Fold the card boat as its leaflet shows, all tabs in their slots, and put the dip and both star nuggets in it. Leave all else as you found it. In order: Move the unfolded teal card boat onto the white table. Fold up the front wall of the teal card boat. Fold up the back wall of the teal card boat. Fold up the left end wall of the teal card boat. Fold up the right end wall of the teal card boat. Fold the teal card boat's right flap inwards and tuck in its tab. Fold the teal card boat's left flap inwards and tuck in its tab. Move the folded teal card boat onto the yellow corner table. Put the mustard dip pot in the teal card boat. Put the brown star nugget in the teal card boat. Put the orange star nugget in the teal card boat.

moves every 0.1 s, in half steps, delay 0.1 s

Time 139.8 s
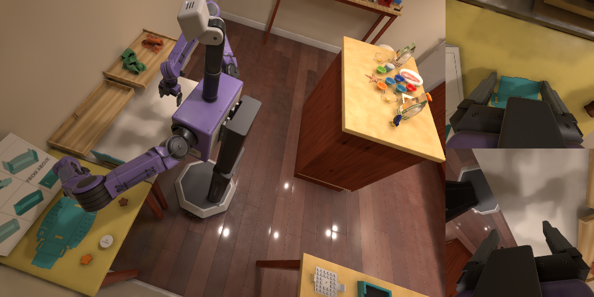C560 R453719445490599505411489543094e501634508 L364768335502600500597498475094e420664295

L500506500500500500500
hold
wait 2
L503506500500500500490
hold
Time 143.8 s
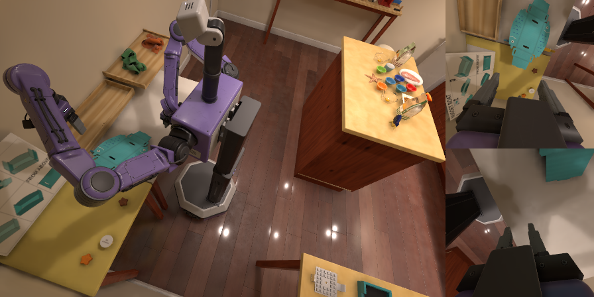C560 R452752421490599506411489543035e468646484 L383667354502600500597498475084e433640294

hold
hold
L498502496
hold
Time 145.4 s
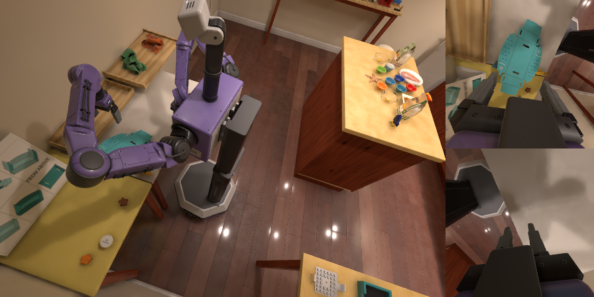C560 R464752440490599505411489544035e480643499 L400691387502600498597498475094e424638305

R503500505 L550590595503506500500
L549598583503512503500
L549610572503516503500
L547618562505520504500e459528568
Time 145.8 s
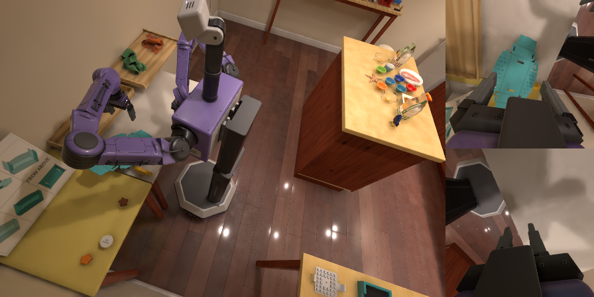C560 R464752441490599505411489544035e481643500 L408706402501600499596498472094e417636318

L543622557505522504500e459538571
L539622556505522504500e461544575
L535620552505520504500e465546576
L528616541505516504500e471548570
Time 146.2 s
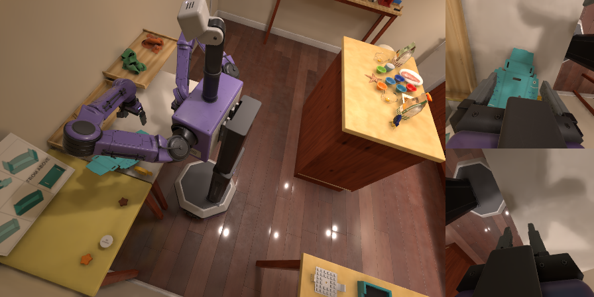C560 R464752441490599505411489544035e481643500 L415727411499600500592501460094e411641330

L520602528503512503500e475546553
L511580515e482538535
L505552507502504501500e489528522
L500528503
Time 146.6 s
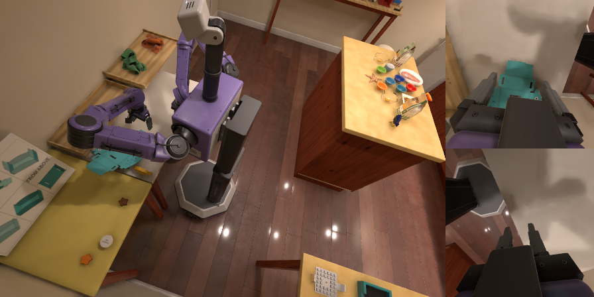C560 R464752441490599505411489544035e481643500 L419743416498600501589502455094e406649340

hold
hold
L500500500
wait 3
L502514501
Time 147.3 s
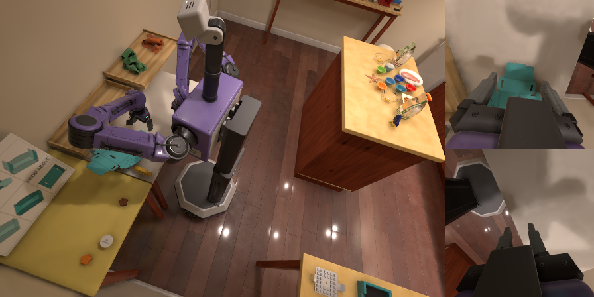C560 R464752441490599505411489544035e481643500 L419745416497600501589503454094e406651341

L504530501
L506560500502502501500
L504580498e489542522
L503586500e487548521
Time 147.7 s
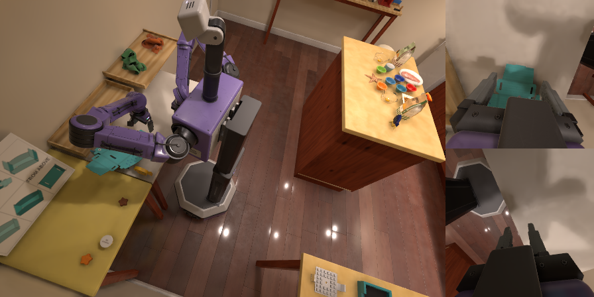C560 R464752441490599505411489544035e481643500 L419749416497600501589503454094e405652343

L500580500502502501500e490548523
L500562500e493538517
L500546500e495528512
L500528500
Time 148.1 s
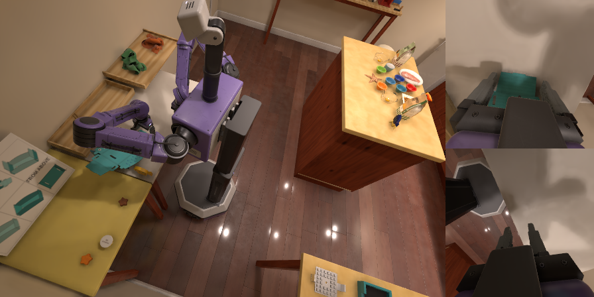C560 R464752441490599505411489544035e481643500 L419763416497600502588504453094e403660347

L500518503
hold
hold
hold
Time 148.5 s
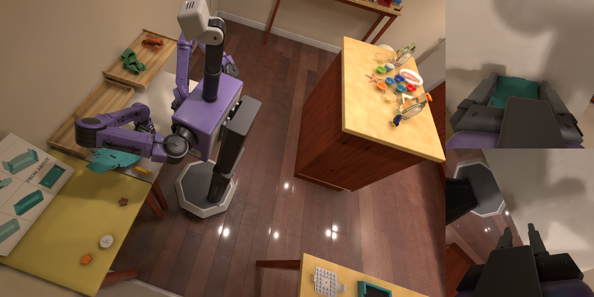C560 R464752441490599505411489544035e481643500 L419767417496600502588504453094e403663348

hold
hold
hold
L497500500
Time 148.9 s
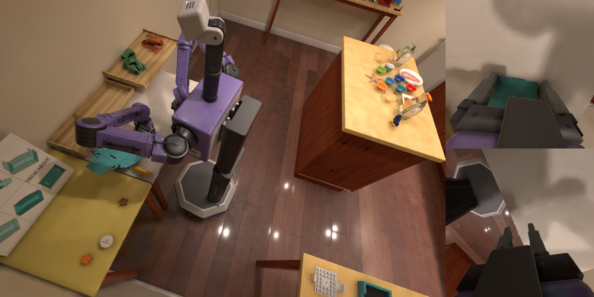C560 R464752441490599505411489544035e481643500 L419767417496600502588504453094e403663348

L496498502
L496500502498498496500
L499500502497498492500
L500500503
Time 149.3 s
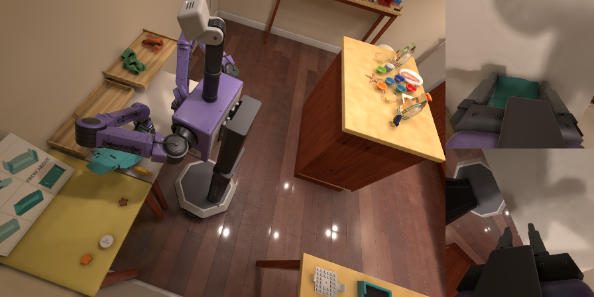C560 R464752441490599505411489544035e481643500 L419767417497600502588504453094e403663348

hold
L502500501498500499500
hold
hold
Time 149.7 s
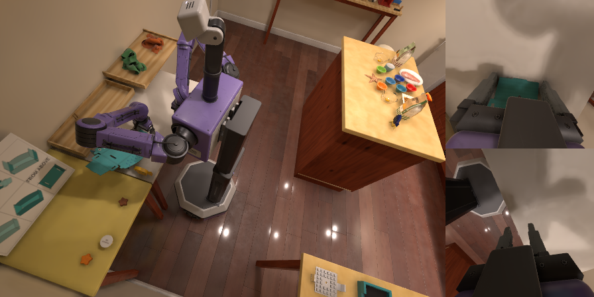C560 R464752441490599505411489544035e481643500 L419767417500600501589500454094e403663349

hold
L498498499502500504500
L498496499503500505500
L500496500503500505500
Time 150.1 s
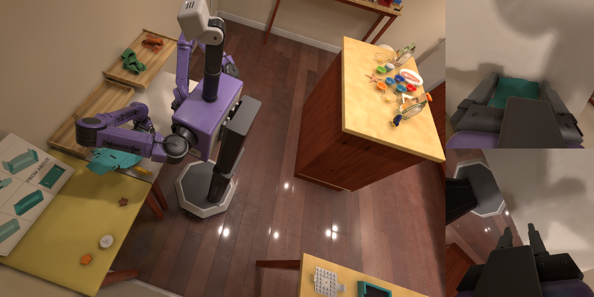C560 R464752441490599505411489544035e481643500 L419767417499600501589501454094e403663349

L500498500
hold
hold
hold
L500500500500500500489
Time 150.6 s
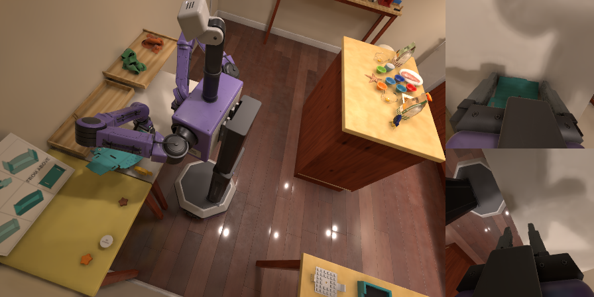C560 R464752441490599505411489544035e481643500 L419766417497600502589503454094e403662349

hold
hold
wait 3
Le496518489
Le493544472
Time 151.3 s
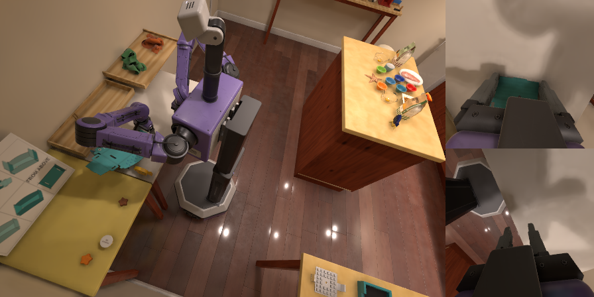C560 R464752441490599505411489544035e481643500 L419766417497600502589503454087e403662349

Le492566464
Le493578457
Le499582456
Le503584457
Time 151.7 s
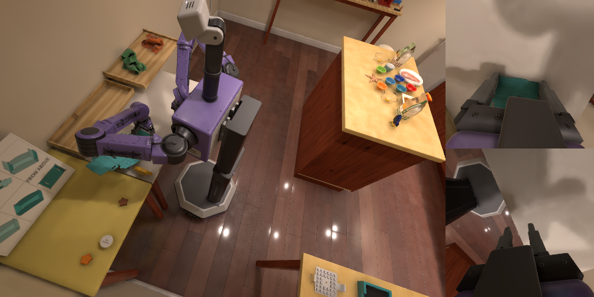C560 R464752441490599505411489544035e481643500 L419766417498600502588503454087e402671344

Le508582464
L500498500
L498494499
L500478500
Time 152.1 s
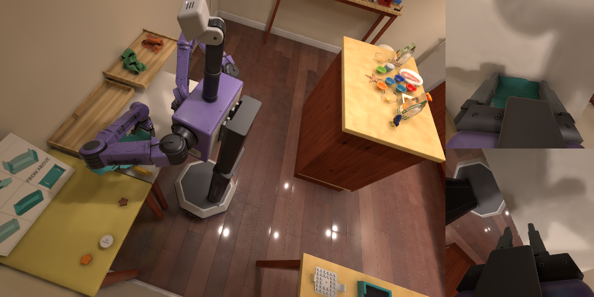C560 R464752441490599505411489544035e481643500 L419766417497600502589503454087e403684337

R500500500 L503462500500498500500
L507438504498498499500
L509420505497498495500
L506404505495498493500e496446502
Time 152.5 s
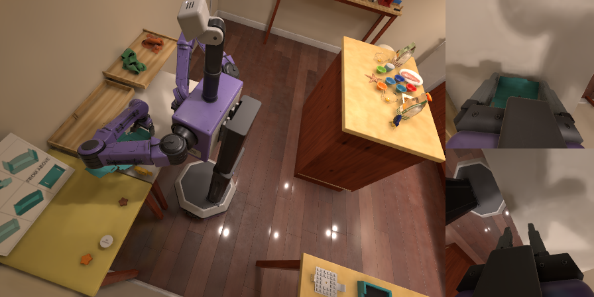C560 R464752441490599505411489544035e481643500 L419759417498600502589503454087e402681337

L503394503495496493500e500446497
L498388499
L494386495498498496500
L491384489e507440480
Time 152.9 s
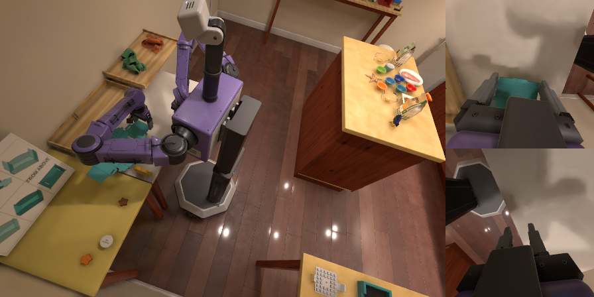C560 R464752441490599505411489544035e481643500 L419742418501600500590500456088e402672336

L489384485
L490384484498500499500
L492386482
L492388479e517444478
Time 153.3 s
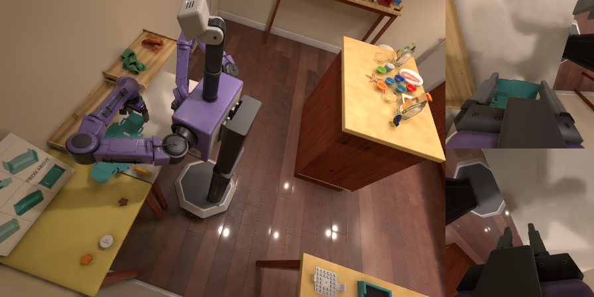C560 R464752441490599505411489544035e481643500 L418723415502600500590499456087e404662332

L490392478e518452476
L483394471e519458472
L474396466
R497500495 L469398459
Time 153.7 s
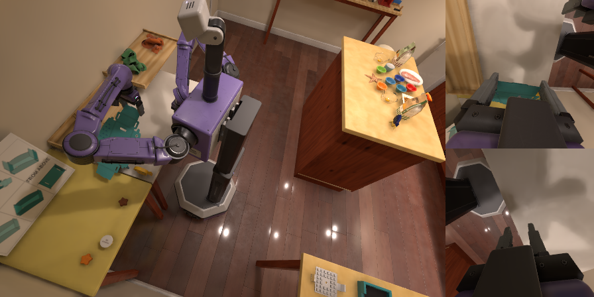C560 R464752441490599505411489544035e481643500 L416705411502600500590498456087e407653328

R492500488 L467400455
R484500473 L463400454
R477498459 L457398455e524468473
R468498443e457510455 L455398455
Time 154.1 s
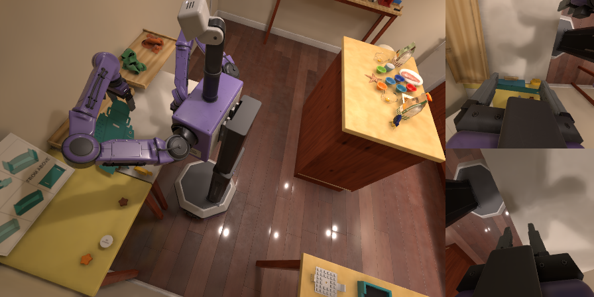C560 R463752438490599505411489544035e479643498 L410688404502600500590498456087e411646321

R459498432 L456400453
R456498432 L460402454
R459498440 L468402458
R470498455 L477398466
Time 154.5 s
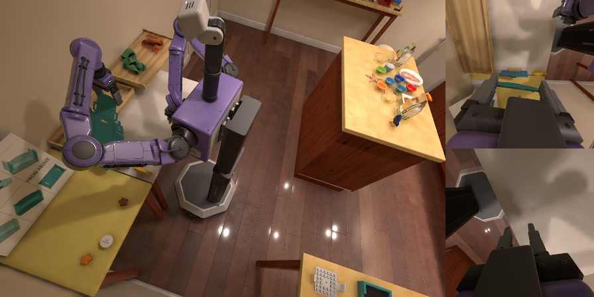C560 R456752428490599506411489544035e472644489 L403672397502600500590498456087e415641317

R481500470 L486398477
R490500484 L494410495e524454521
L504428514
L511458536
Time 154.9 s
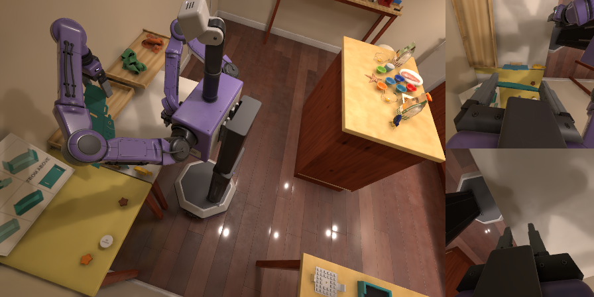C560 R453752423490599506411489544035e469645484 L400655393502600500590498456087e420633317

L519486554
L524524566
L527554569
L528580568e464532535
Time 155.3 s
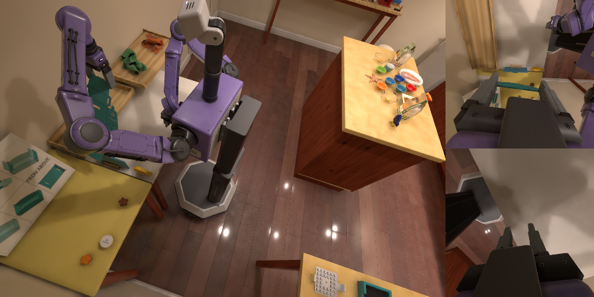C560 R453752422490599505411489544035e468645484 L403654402502600499590498456087e421629324

L530596566e460540537
L533604572e462542544
L536604580e465538555
R500500500 L541596592e472532571
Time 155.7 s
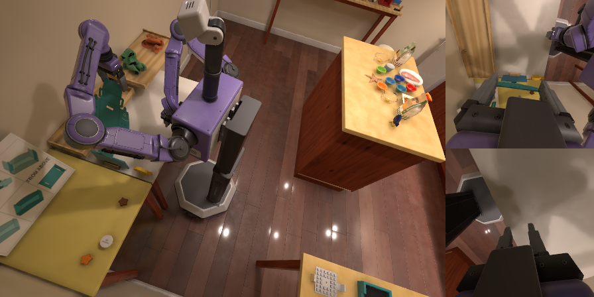C560 R453752422490599505411489544035e468645484 L408669413502600499590498456087e415634331

L546588602e477528584
L548584606e485528593
L551582606e491528598
L552582604e496530598
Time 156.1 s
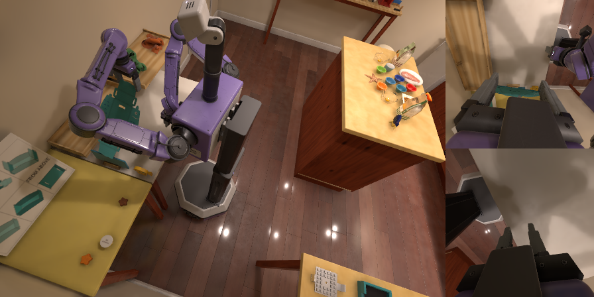C560 R453752422490599505411489544035e468645484 L416684430502600499590498456087e411639344

L553582603e502532600
L553584600e506538599
L552588599e512544598
L547594598e516550597
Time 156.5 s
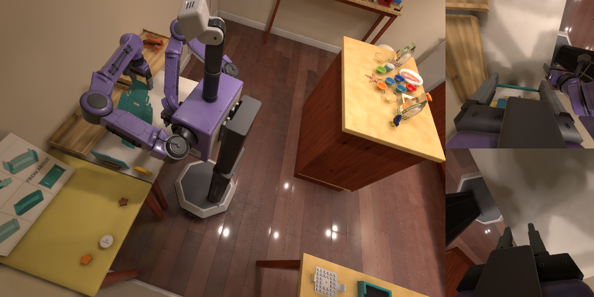C560 R453752422490599505411489544035e468645484 L424698447502600499590498456087e411644361

L545600598e523554598
L541606589e526560592
L538608581e526564579
L533614572e529568573
